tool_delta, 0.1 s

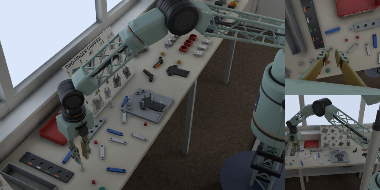R -251 1220 1044, 1 100 1, 74 -2 67, 26. Base. Camera 2105, 0 65 76, 100 0 0

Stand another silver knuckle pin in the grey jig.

R501497500502500500500 B500500500
